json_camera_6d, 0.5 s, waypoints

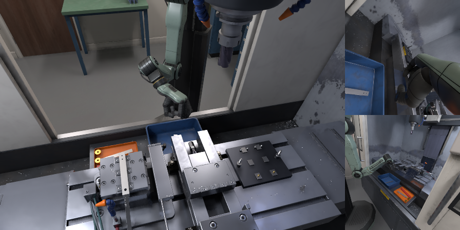R 21 18 1000, 0 95 33, 93 12 -36, 16, tips 22 32 129, 23 81 131, 8 53 90, -13 48 80. Base. Camera 1730, 2 -69 -73
{"arm": {"position": [0.021, 0.018, 1.000], "rotation": [0.375, -0.304, 0.876, 0.927, 0.120, -0.355], "gripper": 0.016, "thumb": [0.022, 0.032, 0.129], "index": [0.023, 0.081, 0.131], "middle": [0.008, 0.053, 0.090], "ring": [-0.013, 0.048, 0.080]}, "base": [0.000, 0.000, 0.000]}

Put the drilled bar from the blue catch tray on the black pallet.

{"arm": {"position": [0.019, 0.094, 1.080], "rotation": [0.202, -0.591, 0.781, 0.979, 0.138, -0.149], "gripper": 0.016, "thumb": [0.022, 0.032, 0.129], "index": [0.023, 0.081, 0.131], "middle": [0.009, 0.053, 0.090], "ring": [-0.013, 0.048, 0.080]}, "base": [0.000, 0.000, 0.001]}
